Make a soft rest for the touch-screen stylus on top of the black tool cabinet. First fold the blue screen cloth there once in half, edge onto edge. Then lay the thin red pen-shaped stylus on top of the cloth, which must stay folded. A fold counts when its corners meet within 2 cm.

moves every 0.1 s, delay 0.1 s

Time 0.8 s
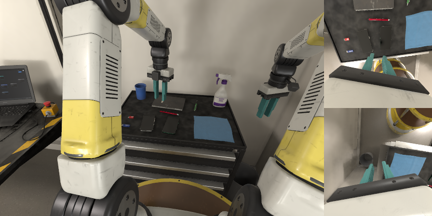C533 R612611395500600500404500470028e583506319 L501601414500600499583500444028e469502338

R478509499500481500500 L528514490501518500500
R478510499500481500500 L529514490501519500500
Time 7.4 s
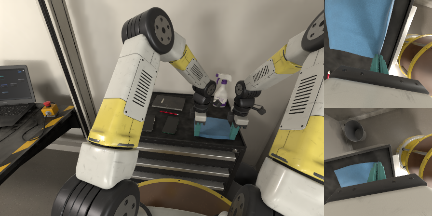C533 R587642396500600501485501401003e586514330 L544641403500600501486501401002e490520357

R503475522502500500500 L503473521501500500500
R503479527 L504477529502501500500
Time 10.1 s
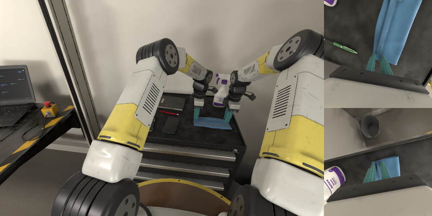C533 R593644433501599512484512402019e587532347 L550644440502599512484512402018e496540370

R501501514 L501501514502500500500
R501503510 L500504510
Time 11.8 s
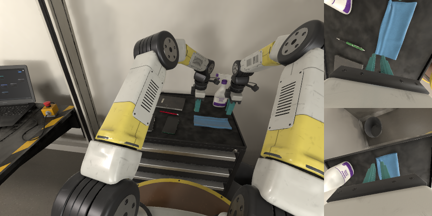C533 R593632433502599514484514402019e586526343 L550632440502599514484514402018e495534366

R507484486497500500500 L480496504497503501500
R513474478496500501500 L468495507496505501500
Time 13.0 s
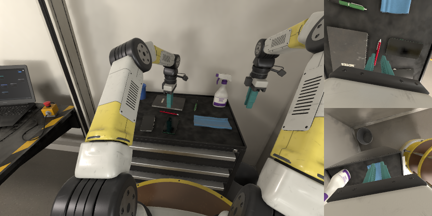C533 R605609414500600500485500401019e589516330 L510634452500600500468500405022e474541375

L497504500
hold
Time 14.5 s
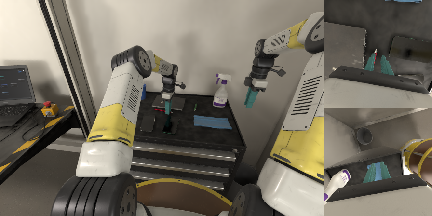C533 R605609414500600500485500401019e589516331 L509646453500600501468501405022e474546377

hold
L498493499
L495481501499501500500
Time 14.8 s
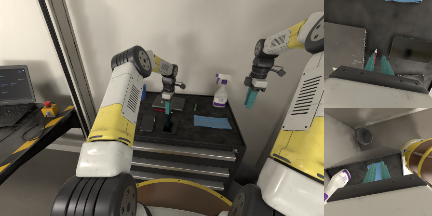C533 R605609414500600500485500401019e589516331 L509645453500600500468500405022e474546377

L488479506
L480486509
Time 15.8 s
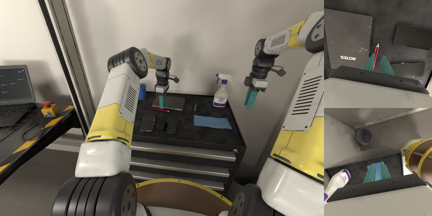C533 R605609414500600500485500401019e589516330 L500639458500600500467500406022e471548378

L485513507
L491515504
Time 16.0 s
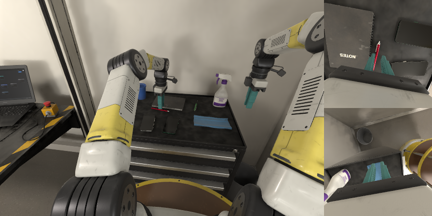C533 R605609414500600500485500401019e589516330 L496641461500600499468499405018e470551379

L495514501
L498511500
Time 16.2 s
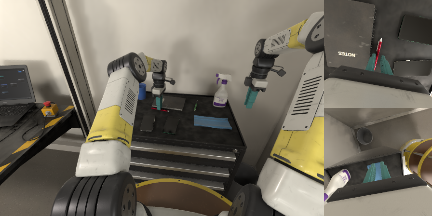C533 R605609414500600500485500401019e589516330 L495645461500600499468499405018e469553380

L499506499
hold
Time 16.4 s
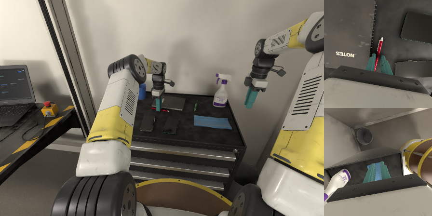C533 R605609414500600500485500401019e589516330 L494647462500600499468499405018e469554380

hold
hold
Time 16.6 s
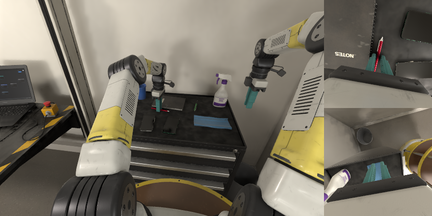C533 R605609414500600500485500401019e589516330 L494647462500600500468500405018e469554380

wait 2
L500499498
hold
L500499498
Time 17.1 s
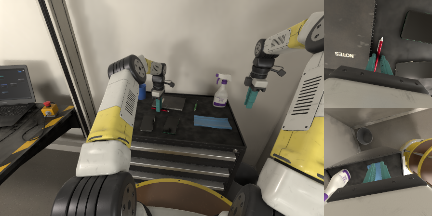C533 R605609414500600500485500401019e589516330 L494647461500600500468500405018e469554380

hold
hold
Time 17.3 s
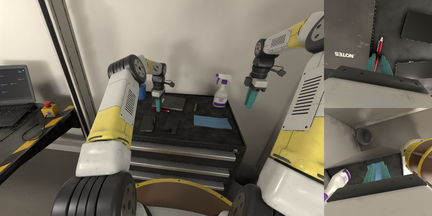C533 R605609414500600500485500401019e589516330 L495647461500600500468500405018e469554380

L500500499501500500488
hold
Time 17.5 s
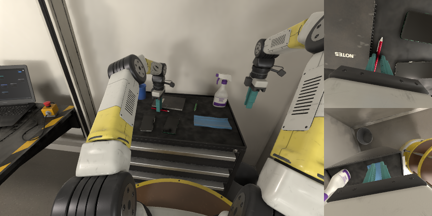C533 R605609414500600500485500401019e589516330 L495647461500600500468500405018e469553380

hold
hold
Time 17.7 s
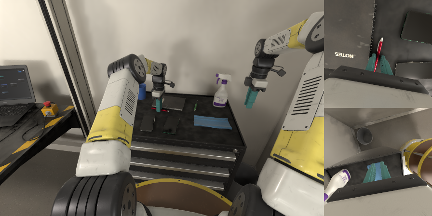C533 R605609414500600500485500401019e589516330 L495647461500600500468500405008e469553380

hold
hold
L499497498500500500497
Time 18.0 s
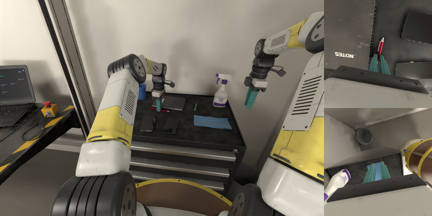C533 R605609414500600500485500401019e589516330 L495647461500600500468500405008e469553380

L500487498
L503475497
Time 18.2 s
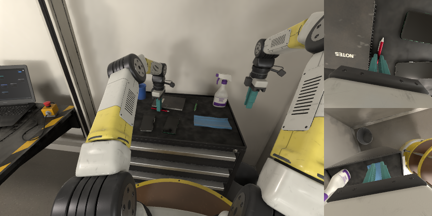C533 R605609414500600500485500401019e589516330 L495645461500600500468500405008e469552380

L513467493
L525467488
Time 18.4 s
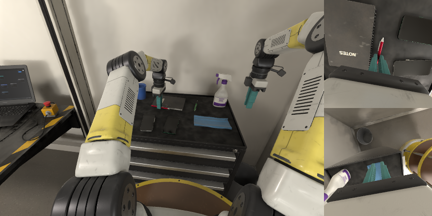C533 R605609414500600500485500401019e589516330 L497638460500600500468500405008e470548378

L538477483500499500500
L545489479499497500500
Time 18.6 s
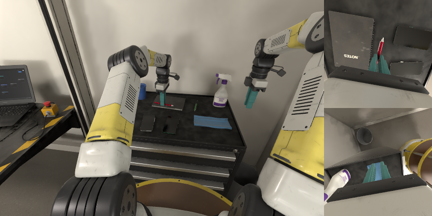C533 R605609414500600500485500401019e589516330 L505633457500600500469501405008e474544376

L548496478499497500500
L548498478500497500500
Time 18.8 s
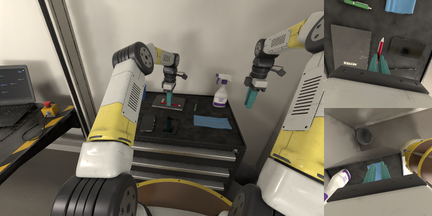C533 R605609414500600500485500401019e589516330 L516632452500600500471500404008e479542375

L549499477500497500500
L549498477500497500500
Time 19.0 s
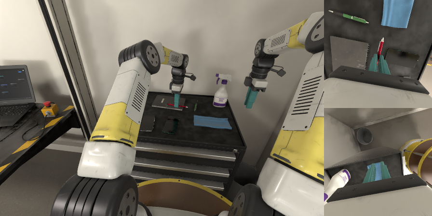C533 R605609414500600500485500401019e589516330 L527632448500600500473500404008e485541373

L548499478500497499500
L548499478500497499500
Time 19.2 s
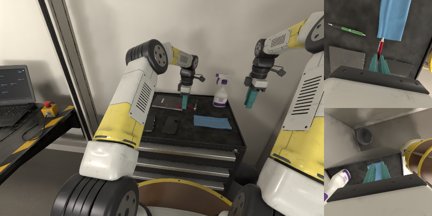C533 R605609414500600500485500401019e588516330 L538632443500600500476500403008e490540372

L548499478500497500500e527509496
L548499478500497500500
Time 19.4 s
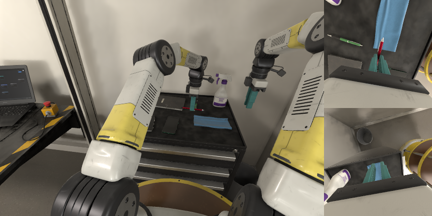C533 R605609414500600500485500401019e588516330 L548632438500600500478500402008e496541370

L546501479
L542503481500498499500
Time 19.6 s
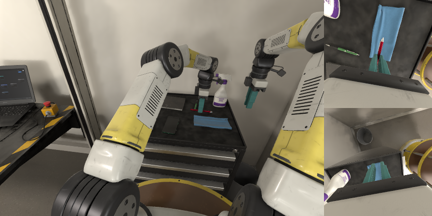C533 R605609414500600500485500401019e588516330 L559632434500600500479500402008e502543369

L534509484500497499500
L525514488500497500500
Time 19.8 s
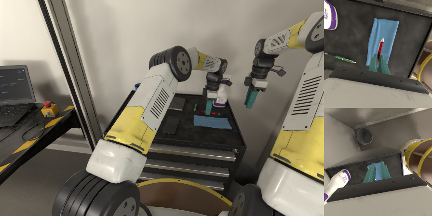C533 R605609414500600500485500401019e588516330 L567634431500600500482500402008e508545368

L514516493
L505516496
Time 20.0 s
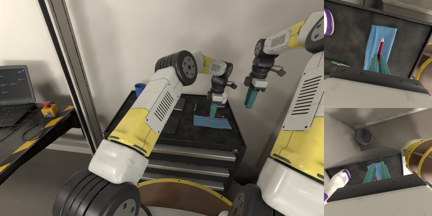C533 R605609414500600500485500401019e588516330 L571638429499600499483499401008e511548368

L500509498
hold
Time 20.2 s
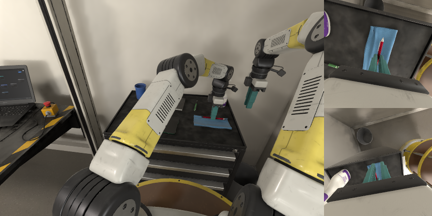C533 R605609414500600500485500401019e588516330 L571641429500600499483499401008e511549368

hold
hold
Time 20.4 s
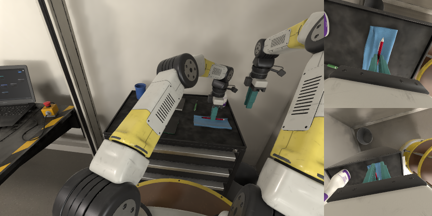C533 R605609414500600500485500401019e588516330 L571640429500600500483500401008e511549368

hold
L498499499
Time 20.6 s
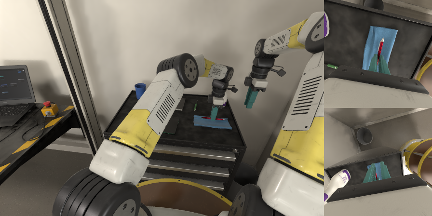C533 R605609414500600500485500401019e588516330 L571640429500600500483500401008e511549368

hold
L498499500
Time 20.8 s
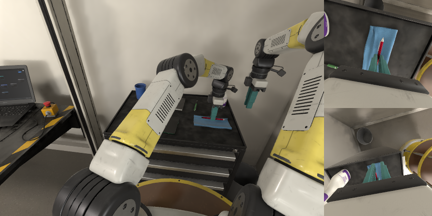C533 R605609414500600500485500401019e588516330 L571640429500600500483500401008e511549368

hold
hold
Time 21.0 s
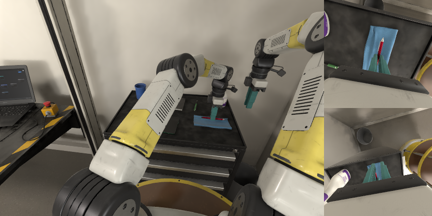C533 R605609414500600500485500401019e588516330 L571640429500600500483500401008e511549368

hold
L499507499
L499514499
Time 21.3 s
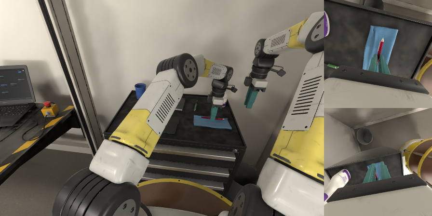C533 R605609414500600500485500401019e588516330 L571642429500600500483500401008e511550368

L498514499
L498509499
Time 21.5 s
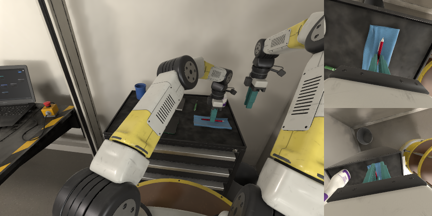C533 R605609414500600500485500401019e588516330 L571645429500600499483499401008e511551369

L499505499
hold
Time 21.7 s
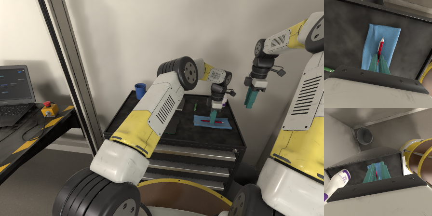C533 R605609414500600500485500401019e588516330 L571647429500600499483499401008e511552369

hold
hold
L499499499501500500508
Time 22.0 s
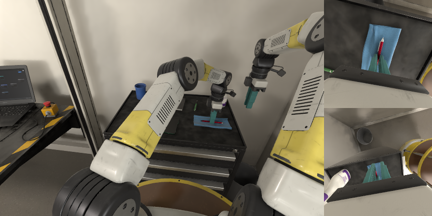C533 R605609414500600500485500401019e588516330 L571647429500600500483500401008e511552369

hold
hold
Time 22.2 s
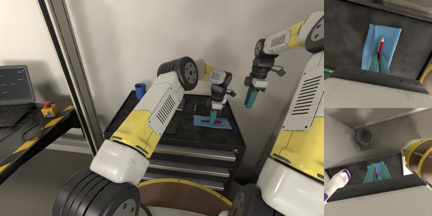C533 R605609414500600500485500401019e588516330 L571647429500600500483500401008e512551369

hold
hold
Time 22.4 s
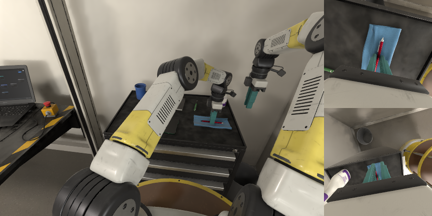C533 R605609414500600500485500401019e588516330 L571647429500600500483500401016e512551369

hold
L498493499
L498483498
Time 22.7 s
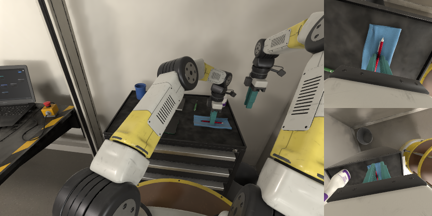C533 R605609414500600500485500401019e588516330 L571647429500600500483500401016e511551369

L499471497
L499462494
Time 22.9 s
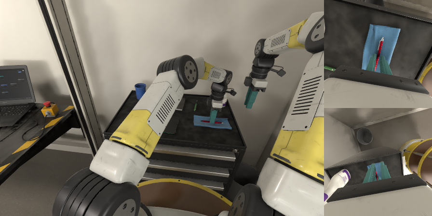C533 R605609414500600500485500401019e588516330 L571642429500600500483500401016e511548368

L498459492
L498461491
